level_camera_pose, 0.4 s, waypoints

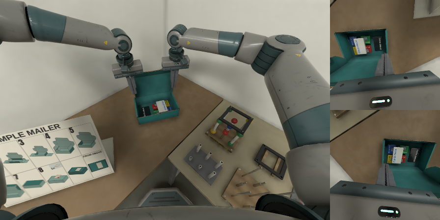R 48 439 556, -2 100 7, -98 0 -18, 2. L -170 437 497, -1 100 6, -94 1 -34, 2. Base. Head -2 50. Camera 626, 0 77 64, 100 0 0
R512610389498600507402500482002 L457609374499600506406501466002 B500500500 E500500

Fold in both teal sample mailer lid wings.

R514614383493596527401497484003 L459614368493596527407503465000
